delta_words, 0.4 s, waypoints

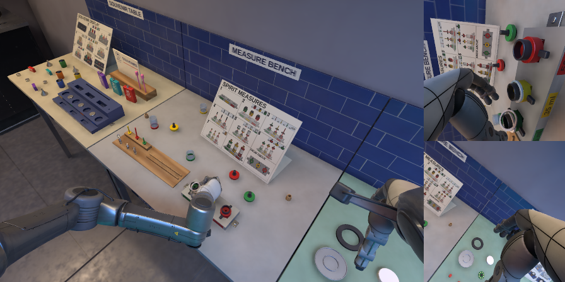R 261 392 181, 0 100 0, 65 0 76, 104, tips 9 -10 133, 25 112 135, 7 113 135, -11 113 131. L -36 803 527, -48 66 58, -77 0 -64, 57, tips 13 -14 134, 26 -88 136, 7 -88 135, -11 -43 71. Base. Camera 892, 0 72 70, 100 -1 0

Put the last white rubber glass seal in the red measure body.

R right 0t500500500 L left 18 down 31 away 26 cw 3t500500500i500500500m500500500r500500500 B500500500
